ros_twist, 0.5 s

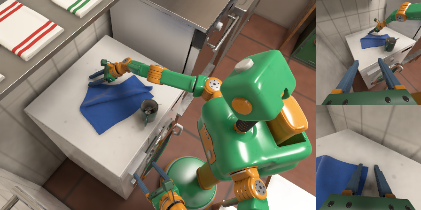R 533 -479 866, 82 -14 -56, -17 -99 -1, 35. L 364 49 1055, 30 -80 -53, -94 -35 -1, 60. Camera 424 213 1837, -17 -45 -88, -97 21 8

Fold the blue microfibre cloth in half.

right_twist: {linear: {x: 0.001, y: 0.012, z: -0.001}, angular: {x: 0.00, y: 0.01, z: 0.00}}
right_gripper: {position: 0.024}
left_twist: {linear: {x: 0.000, y: 0.002, z: 0.000}, angular: {x: 0.00, y: 0.00, z: 0.00}}
left_gripper: {position: 0.060}
